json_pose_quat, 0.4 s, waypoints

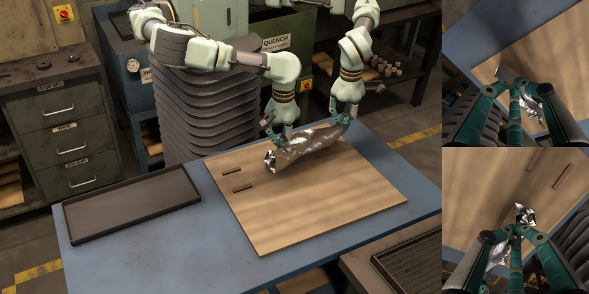R 529 -62 128, 1 0 -100, -98 19 -1, 0, tips 0 -7 148, 5 5 150, -4 4 147. L 561 153 128, 1 0 -100, 98 -19 1, 0, tips 0 8 148, 4 -5 148, -5 -4 149. Camera 1253 -711 921, -65 40 -64, 55 83 -4
{"right": {"position": [0.529, -0.062, 0.128], "rotation": [0.003, -0.638, 0.770, -0.003], "gripper": 0.000, "thumb": [0.000, -0.007, 0.148], "index": [0.005, 0.005, 0.150], "middle": [-0.004, 0.004, 0.147]}, "left": {"position": [0.561, 0.153, 0.128], "rotation": [0.004, 0.770, 0.638, 0.005], "gripper": 0.000, "thumb": [0.000, 0.008, 0.148], "index": [0.004, -0.005, 0.148], "middle": [-0.005, -0.004, 0.149]}}

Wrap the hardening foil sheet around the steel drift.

{"right": {"position": [0.510, -0.068, 0.136], "rotation": [0.009, -0.637, 0.770, -0.010], "gripper": 0.045, "thumb": [0.000, 0.024, 0.127], "index": [-0.031, -0.018, 0.114], "middle": [0.027, -0.016, 0.117]}, "left": {"position": [0.547, 0.157, 0.130], "rotation": [0.010, 0.771, 0.636, 0.013], "gripper": 0.043, "thumb": [0.000, -0.022, 0.128], "index": [-0.029, 0.017, 0.116], "middle": [0.029, 0.017, 0.116]}}
